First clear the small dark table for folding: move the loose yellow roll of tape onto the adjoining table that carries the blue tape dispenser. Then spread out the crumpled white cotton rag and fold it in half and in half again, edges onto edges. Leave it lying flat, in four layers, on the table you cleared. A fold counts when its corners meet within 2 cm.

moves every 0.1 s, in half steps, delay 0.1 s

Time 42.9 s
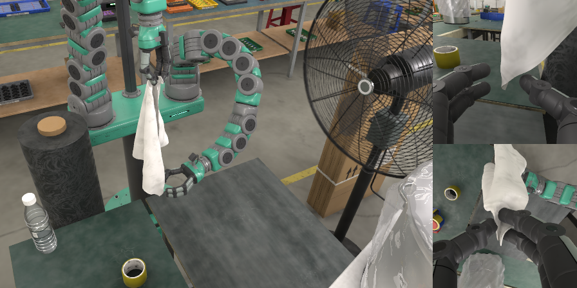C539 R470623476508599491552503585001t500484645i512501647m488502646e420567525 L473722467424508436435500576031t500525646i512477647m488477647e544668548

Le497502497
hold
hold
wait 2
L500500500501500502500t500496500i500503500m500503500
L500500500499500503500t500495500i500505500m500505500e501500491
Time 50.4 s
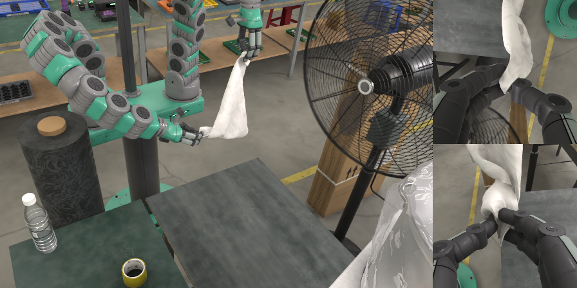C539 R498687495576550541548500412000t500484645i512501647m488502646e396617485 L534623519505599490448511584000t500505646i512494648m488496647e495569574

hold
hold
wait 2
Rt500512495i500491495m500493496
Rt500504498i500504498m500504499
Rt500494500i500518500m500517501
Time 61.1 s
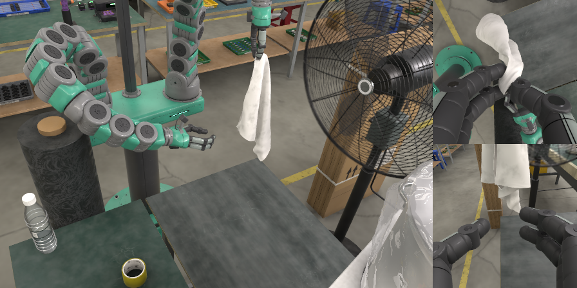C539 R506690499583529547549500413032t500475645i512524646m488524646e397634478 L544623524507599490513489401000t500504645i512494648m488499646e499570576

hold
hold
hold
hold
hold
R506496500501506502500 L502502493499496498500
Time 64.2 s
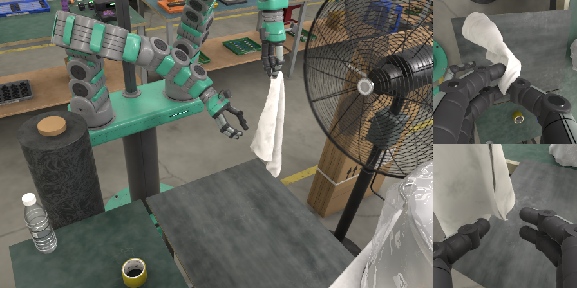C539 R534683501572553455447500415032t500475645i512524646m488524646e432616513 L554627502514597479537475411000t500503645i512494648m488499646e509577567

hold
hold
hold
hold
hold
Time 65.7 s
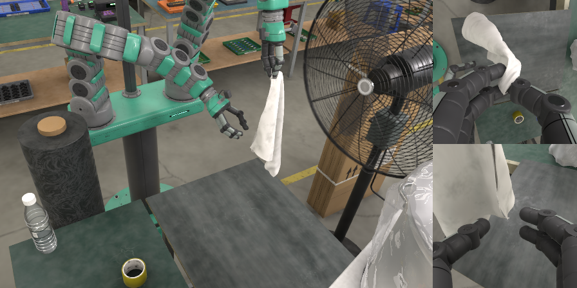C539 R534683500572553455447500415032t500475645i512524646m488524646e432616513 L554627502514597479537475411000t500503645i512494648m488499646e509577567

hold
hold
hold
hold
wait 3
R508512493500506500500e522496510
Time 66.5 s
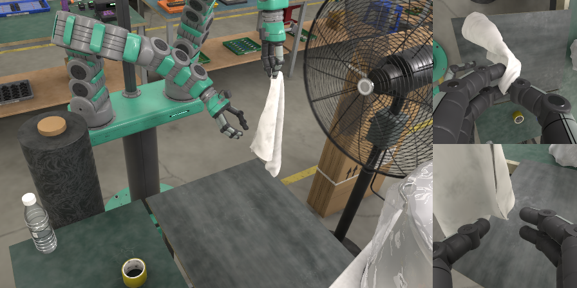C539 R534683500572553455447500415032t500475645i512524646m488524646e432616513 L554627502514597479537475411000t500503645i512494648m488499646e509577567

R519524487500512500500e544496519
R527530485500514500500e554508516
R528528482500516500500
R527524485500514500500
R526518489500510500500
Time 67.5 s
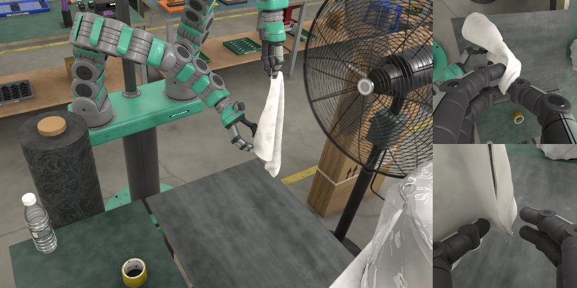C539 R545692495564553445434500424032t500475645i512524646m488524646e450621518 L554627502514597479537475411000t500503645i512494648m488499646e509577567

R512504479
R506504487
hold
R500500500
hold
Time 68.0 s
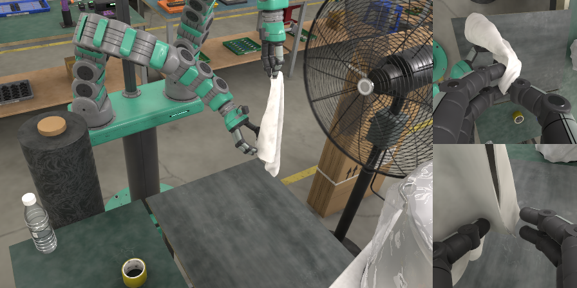C539 R548693491564553444434500425032t500475645i512524646m488524646e452622517 L554627502514597479537475411000t500503645i512494648m488499646e509577567

hold
hold
hold
hold
hold
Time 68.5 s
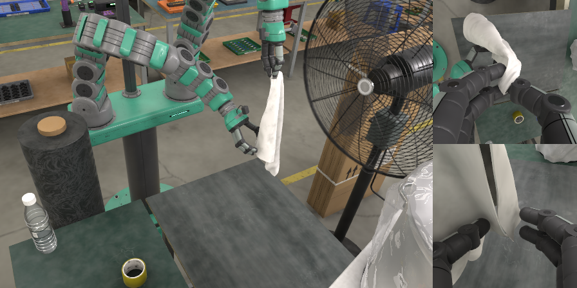C539 R548693491564553444434500425032t500475645i512524646m488524646e452622517 L554627502514597479537475411000t500503645i512494648m488499646e509577567

hold
hold
hold
hold
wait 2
R509500497t500495500i500505500m500505500
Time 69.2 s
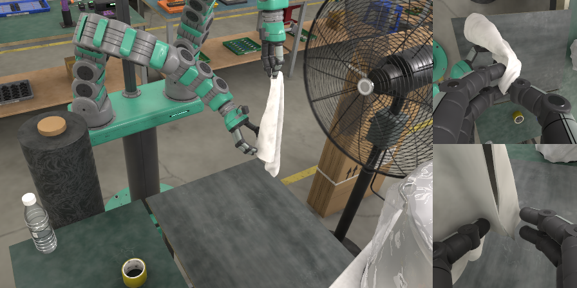C539 R548693491564553444434500425032t500475645i512524646m488524646e452622517 L554627502514597479537475411000t500503645i512494648m488499646e509577567

R521498493t500493500i500507500m500507500
R527496491499500503500
R527496491
R526496489
R525494487
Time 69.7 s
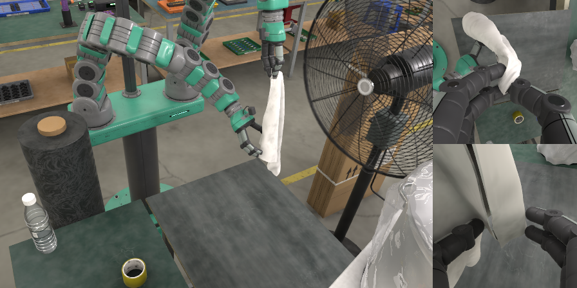C539 R554693489563553444434499425045t500468645i512530646m488530646e456621519 L554627502514597479537475411000t500503645i512494648m488499646e509577567

R525492486
R523492482
R520496483
R518498485
R512498492
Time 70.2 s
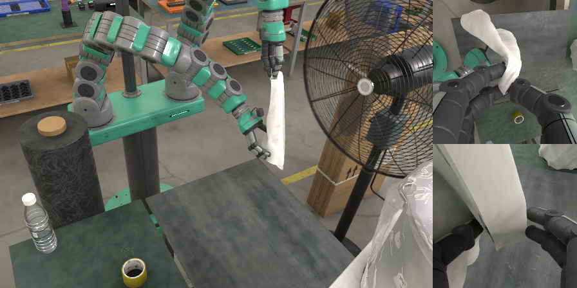C539 R560691485563553444434499425045t500468645i512531646m488531646e461620520 L554627502514597479537475411000t500503645i512494648m488499646e509577567

hold
hold
hold
hold
hold
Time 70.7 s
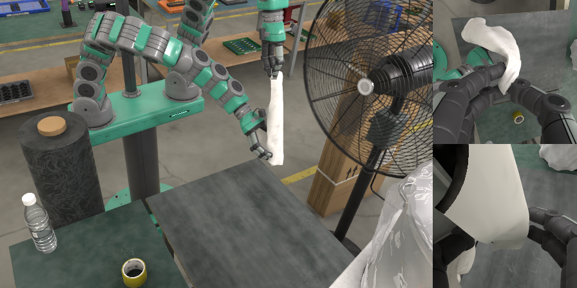C539 R561691485563553444434499425045t500468645i512531646m488531646e463620521 L554627502514597479537475411000t500503645i512494648m488499646e509577567

hold
hold
hold
hold
hold
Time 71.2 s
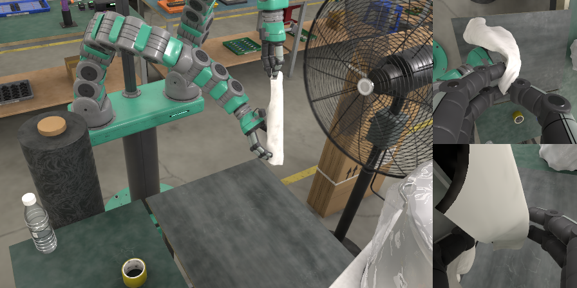C539 R561691485563553444434499425045t500468645i512531646m488531646e463620521 L554627502514597479537475411000t500503645i512494648m488499646e509577567

hold
hold
hold
hold
hold
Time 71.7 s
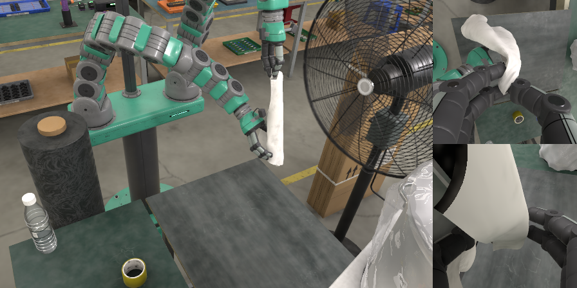C539 R561691485563553444434499425045t500468645i512531646m488531646e463620521 L554627502514597479537475411000t500503645i512494648m488499646e509577567

hold
hold
hold
hold
hold
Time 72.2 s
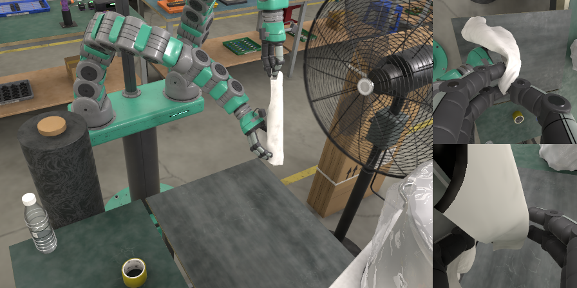C539 R561691485563553444434499425045t500468645i512531646m488531646e463620521 L554627502514597479537475411000t500503645i512494648m488499646e509577567

hold
hold
hold
hold
hold
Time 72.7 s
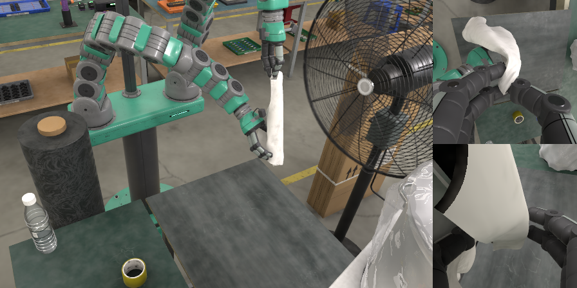C539 R561691485563553444434499425045t500468645i512531646m488531646e463620521 L554627502514597479537475411000t500503645i512494648m488499646e509577567

hold
hold
hold
hold
R487500492
R474500485
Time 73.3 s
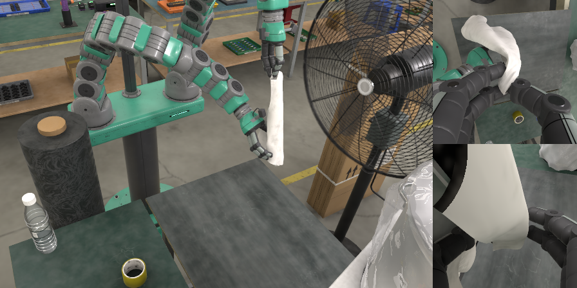C539 R561691485563553444434499425045t500468645i512531646m488531646e463620521 L554627502514597479537475411000t500503645i512494648m488499646e509577567

R466500480
R462502481501500497500
R460504482
R460504482
R458504482
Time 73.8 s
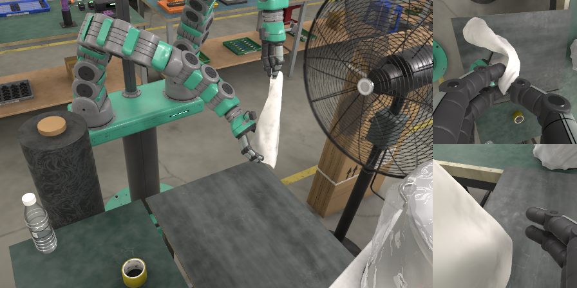C539 R552691480564552444434501425045t500468645i512531646m488531646e454621514 L554627502514597479537475411000t500503645i512494648m488499646e509577567

R458506487
R461508490
R467508490
R481506494
hold
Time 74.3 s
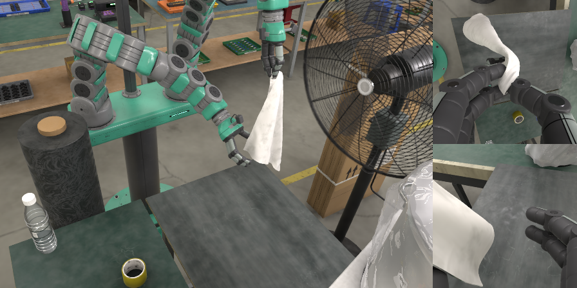C539 R542692477564552444434501425045t500468645i512531646m488531646e444623508 L554627502514597479537475411000t500503645i512494648m488499646e509577567

hold
hold
R501500502
hold
hold
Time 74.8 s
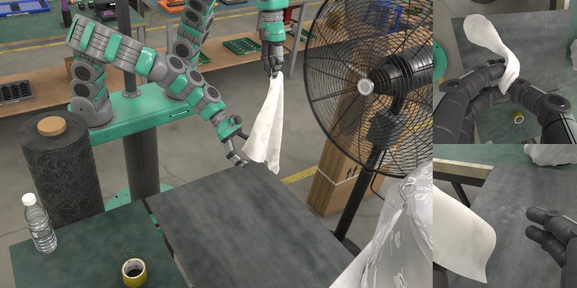C539 R541693476564553444434501425045t500468645i512531646m488531646e443623508 L554627502514597479537475411000t500503645i512494648m488499646e509577567

hold
hold
hold
hold
hold
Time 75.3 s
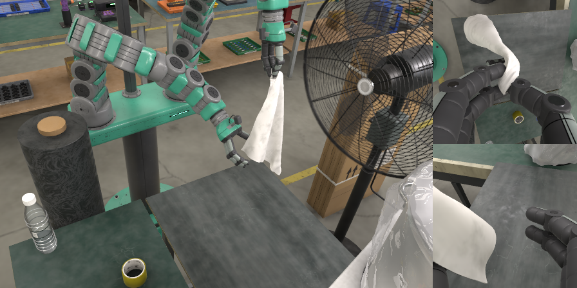C539 R541693477564553444434501425045t500468645i512531646m488531646e443623508 L554627502514597479537475411000t500503645i512494648m488499646e509577567

hold
hold
hold
hold
hold
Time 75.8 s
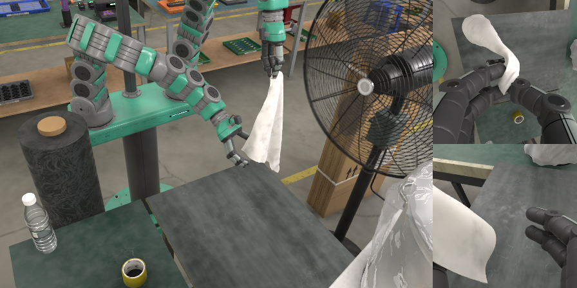C539 R541693477564553444434501425045t500468645i512531646m488531646e443623508 L554627502514597479537475411000t500503645i512494648m488499646e509577567

hold
hold
hold
hold
hold
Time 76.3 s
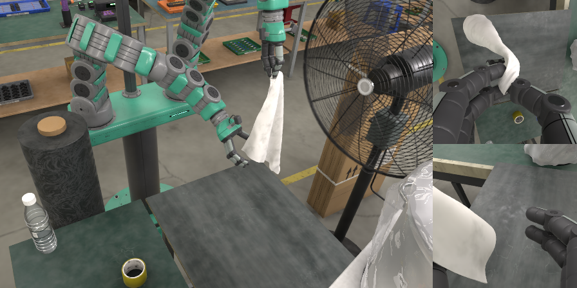C539 R541693477564553444434501425045t500468645i512531646m488531646e443623508 L554627502514597479537475411000t500503645i512494648m488499646e509577567

hold
hold
hold
hold
hold
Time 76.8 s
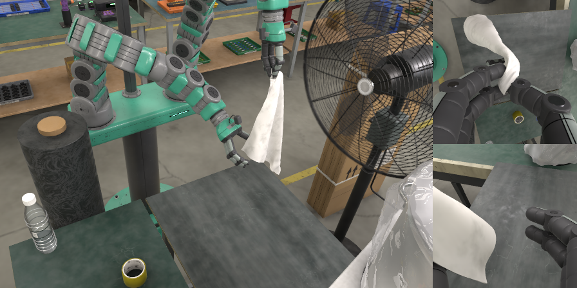C539 R541693477564553444434501425045t500468645i512531646m488531646e443623508 L554627502514597479537475411000t500503645i512494648m488499646e509577567

hold
hold
hold
hold
R499498509t500502500i500498500m500498500
R496496518t500508500i500492500m500492500
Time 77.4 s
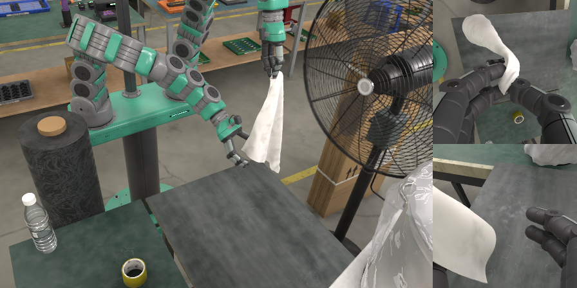C539 R541693477564553444434501425045t500468645i512531646m488531646e443623508 L554627502514597479537475411000t500503645i512494648m488499646e509577567

R496494525t500502500i500499500m500499500
R496494525501500502500t500505499i500496499m500496499
R496492525t500502500i500498500m500498500
R496492520t500504500i500496500m500496500
R497494511t500504501i500496501m500496501
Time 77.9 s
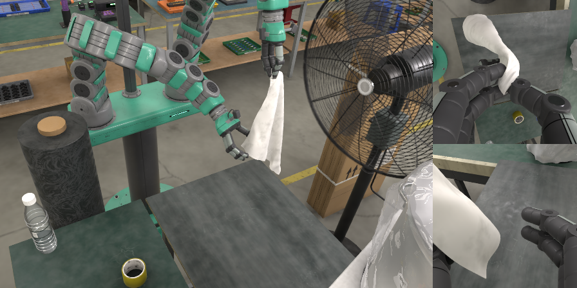C539 R540691483564553444434500425034t500474645i512525646m488525646e443621511 L554627502514597479537475411000t500503645i512494648m488499646e509577567

Rt500504500i500496500m500496500
Ri500498500m500498500
Rt500509497i500493498m500493498
Rt500502500i500499500m500499500
Rt500505499i500495499m500496499
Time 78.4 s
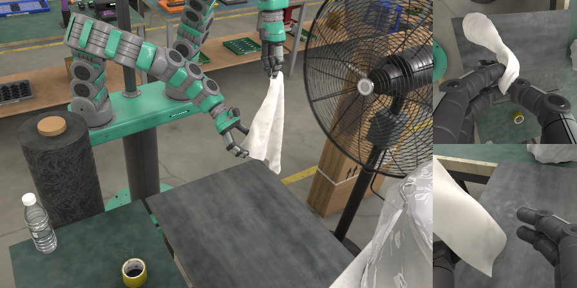C539 R540691484564553444434500425020t500482644i512519646m488519646e443621511 L554627502514597479537475411000t500503645i512494648m488499646e509577567

Rt500496502i500501501m500501501
Rt500497501m500501501
hold
hold
hold
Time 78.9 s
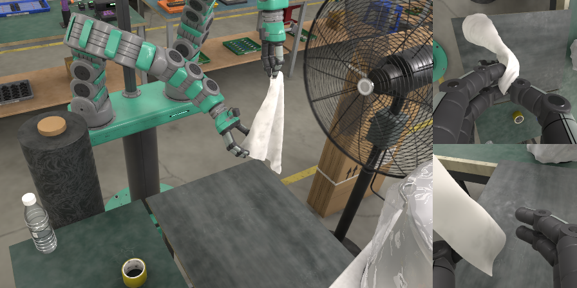C539 R540691484564553444434500425023t500479645i512519647m488520647e443621511 L554627502514597479537475411000t500503645i512494648m488499646e509577567

hold
hold
hold
hold
hold
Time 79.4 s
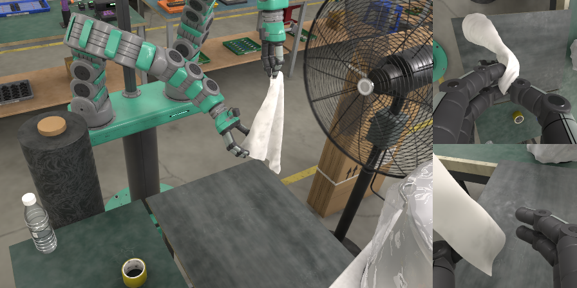C539 R540691484564553444434500425023t500479645i512519647m488520647e443621511 L554627502514597479537475411000t500503645i512494648m488499646e509577567

hold
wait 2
R502502512498500501500t500504500i500496500m500495500
R504502524t500505500i500495500
R506502532t500505500i500495500m500494500
R508502529t500505500i500495500m500494500
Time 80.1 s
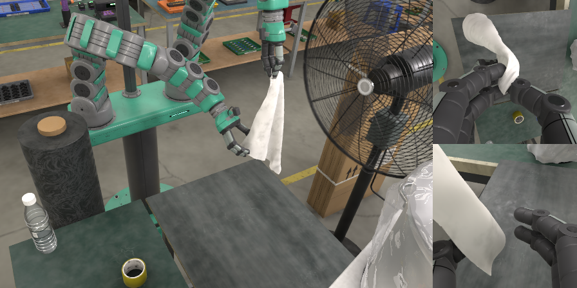C539 R540691486563553444434499425018t500482645i512517647m488517647e444621513 L554627502514597479537475411000t500503645i512494648m488499646e509577567

R504502518t500505500i500495500m500494500
Rt500505500i500495500m500494500
Rt500505500i500495500m500494500
R500500500t500505500i500495500m500494500
Rt500505500i500495500m500494500
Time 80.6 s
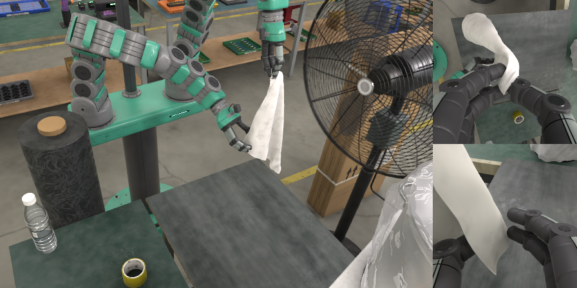C539 R541691490564553444434499425003t500489645i512510647m488509647e445621514 L554627502514597479537475411000t500503645i512494648m488499646e509577567

Rt500505500i500495500m500494500
Rt500506500i500494500m500494499
Rt500502499i500493499
Rt500507497i500494498m500492497
Rt500514493i500490495m500487494
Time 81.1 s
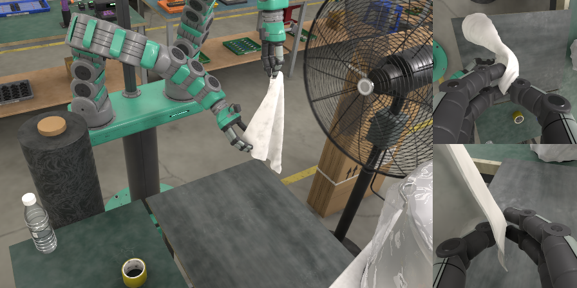C539 R541691490564553444434499425000t500491647i512506648m488506649e445621514 L554627502514597479537475411000t500503645i512494648m488499646e509577567

Rt500520490i500487493m500484492
Ri500486493m500483492
Ri500487493
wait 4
R498498501 L500500500500502500500
R491494499501496504500 L499500503502510499500
R482490496501490508500 L498502507504520499500
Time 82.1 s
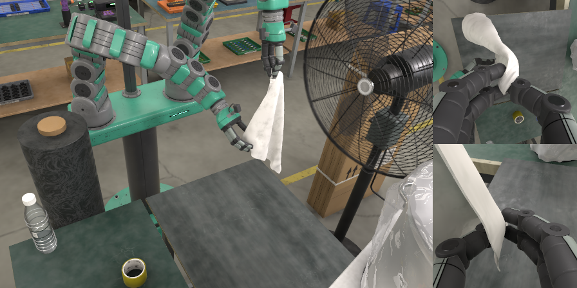C539 R541691490564553444434499425000t500492647i512504647m488504648e445621514 L554627502514597479536475410000t500503645i512494648m488499646e509577567

R470484493502484512500 L495504510508532497500
R461480492503480516500 L494506513509544495500
R454478490502478520500 L494506515511552494500
R453474490503476522500e458432512 L493506517511554494500
R451472491505476522500 L493508517511554494500
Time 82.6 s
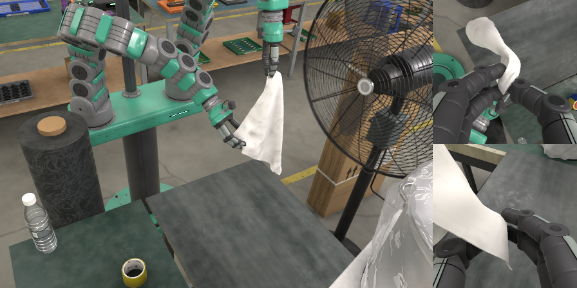C539 R533687489564561453445493416000t500492646i512504647m488504648e436610514 L552628505511598481505480402000t500504645i512494648m488498646e510576567

R453468490504476520500 L491510518511554494500
R454468488502478518500 L491510518513554494500
R454470490502478520500 L487512519513554494500
R449474494503474522500 L486514521511556496500
R449474498503472522500e439522457 L485514524509556497500
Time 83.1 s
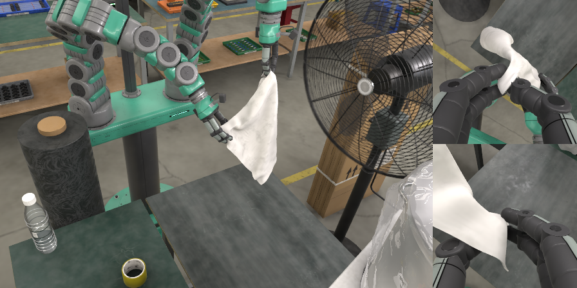C539 R520679486560573467465487407000t500493646i512504647m488504648e422601511 L550631510508599486458491410000t500504645i512494648m488496647e508576568

R446474497502472525500e456502476 L483514525508558497500
R447474499500472525500e470484491 L481514525508558497500
R447472499499472523500e476476497 L481518525508558497500
R445472499499472523500e480476498 L480520528508558497500
R448472501500472525500e487478498 L478522528508558497500
